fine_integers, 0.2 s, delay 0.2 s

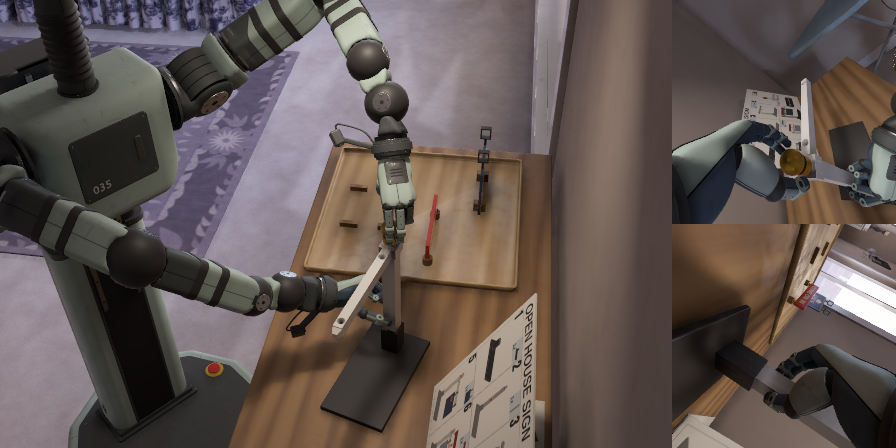R 502 278 835, 84 34 -42, -37 93 0, 19, tips 13 23 104, 20 55 106, 5 55 106, -9 36 47. L 508 278 1048, -1 0 -100, -84 54 1, 42, tips 12 -12 104, 20 -67 105, 5 -66 105, -8 -34 55. Base. Camera 1237 -424 1918, -59 48 -65, 66 75 -5
50227,27783,83481,-3790,19768,2460,1892,1272,2328,10433,1970,5481,10568,508,5479,10562,-860,3634,4710,50766,27763,104759,14964,-27497,-62,4208,1249,-1191,10426,2013,-6681,10491,537,-6636,10529,-843,-3388,5525,0,0,0

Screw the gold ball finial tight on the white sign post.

50241,27739,83481,-3777,19776,2455,389,1426,3932,9932,1905,4513,10270,437,4545,10225,-859,3643,4713,50878,27746,104768,24092,-19968,-63,4247,1309,-1127,10417,2014,-6756,10485,536,-6654,10533,-841,-3388,5535,-4,-10,0
